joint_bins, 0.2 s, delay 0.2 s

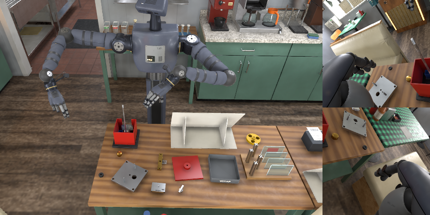R joints 3 101 -24 89 136 -45 -60, 450 -526 1033, 0 0 -100, 81 58 0, 94, tips 15 -8 124, 24 101 126, 7 101 125, -10 40 66, -22 39 59. L joints 68 42 -66 125 63 -58 28, 456 5 1118, 10 -24 -97, -56 79 -26, 96, tips 15 12 123, 21 -106 124, 4 -106 125, -13 -107 122, -28 -104 102. Torso joints 781. Base. Camera 1528 59 2000, -76 -1 -65, -2 100 1

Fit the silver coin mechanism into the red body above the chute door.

127 128 130 128 127 128 129 248 128 128 128 128 128 128 128 128 128 128 128 128 128 128 128 128 128 128 128 129 129 127 255 128 128 128 128 128 128 128 128 128 128 128 128 128 128 128 128 129 128 130
